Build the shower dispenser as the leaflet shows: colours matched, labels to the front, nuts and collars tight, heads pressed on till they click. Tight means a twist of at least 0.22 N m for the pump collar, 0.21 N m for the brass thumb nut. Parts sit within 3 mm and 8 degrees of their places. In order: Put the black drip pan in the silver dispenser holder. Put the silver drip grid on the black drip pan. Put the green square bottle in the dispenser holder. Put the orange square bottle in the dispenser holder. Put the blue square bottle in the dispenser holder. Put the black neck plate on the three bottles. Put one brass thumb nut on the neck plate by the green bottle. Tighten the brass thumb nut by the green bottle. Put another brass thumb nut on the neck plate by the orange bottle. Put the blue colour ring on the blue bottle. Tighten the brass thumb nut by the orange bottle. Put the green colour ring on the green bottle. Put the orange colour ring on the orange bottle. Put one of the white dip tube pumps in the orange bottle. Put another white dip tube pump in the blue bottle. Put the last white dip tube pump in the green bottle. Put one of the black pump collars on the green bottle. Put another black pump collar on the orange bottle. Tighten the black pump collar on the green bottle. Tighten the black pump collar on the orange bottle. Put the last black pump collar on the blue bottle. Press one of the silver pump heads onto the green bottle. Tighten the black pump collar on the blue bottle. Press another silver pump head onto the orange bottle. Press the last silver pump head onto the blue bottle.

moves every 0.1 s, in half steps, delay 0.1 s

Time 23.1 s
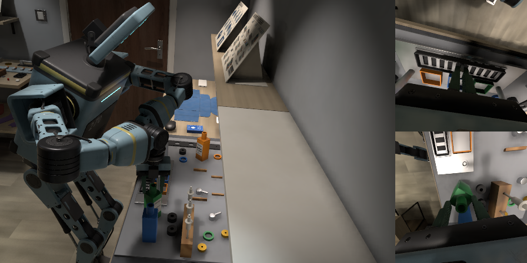C528 R477675472500600500599500512048e426608414 L469697524528596499503500600007e495617584

R500500500500500500460
R500500500500500500460
R500500500500500500460
R500500500500500500471
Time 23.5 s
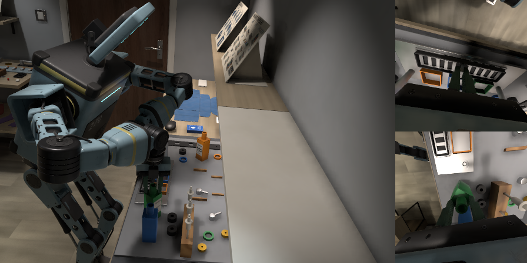C528 R477675472500600500599500512023e426608414 L469697524528596499503500600007e495617584

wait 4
L500500500
hold
hold
hold
L500500500500500500514
L500500500500500500513
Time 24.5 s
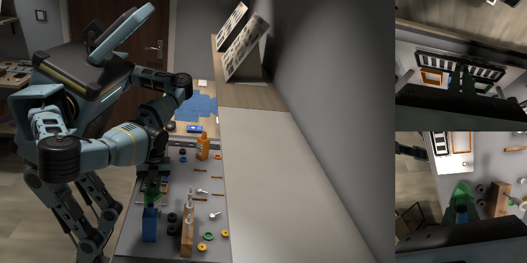C528 R477675472500600500599500512023e426608414 L469697524528596499503500600008e495617584

hold
hold
R500492500 L500494500
R498474501500502500500 L500476500
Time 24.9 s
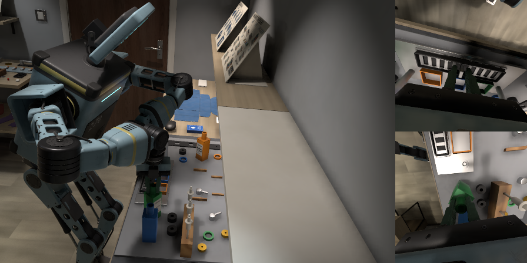C528 R477674472500600500599500512023e426608414 L469696524528596499503500600020e495617584

R494458506500508500500 L503456501
R487456517500518500500 L506444506
R482460528500530500500 L517442516500500500504
R475470539500542500500 L531446530e509458549
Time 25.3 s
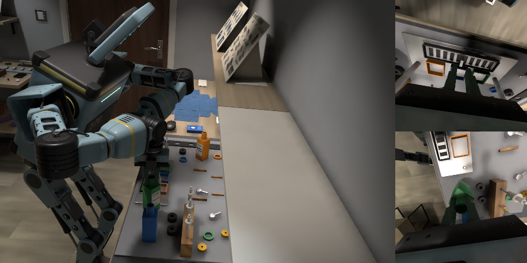C528 R475665475500600500600500498023e426604415 L471685526528596499503500600021e496611588

R470478547498550501500 L545448543500500500512
R471484551498554501500 L560452555501500497500
R476488553500556500500e529478520 L568458564501500497509
R482490554503556501500e533478527 L569464565
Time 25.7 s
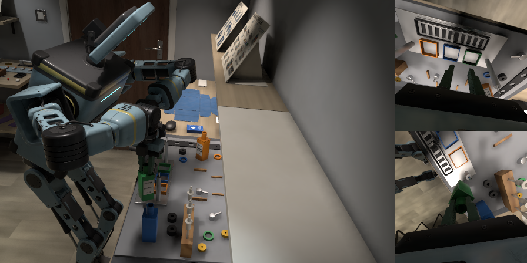C528 R469661486501600499591499459023e432599419 L483674537528596499503500600042e498603606

R488494557501556502500 L570466567500500500506
R498496558500556500500 L571470569
R507494557500556500500e543478542 L572472571502498499500
R512494556500556500500e540474546 L572476571501498497500e478490586
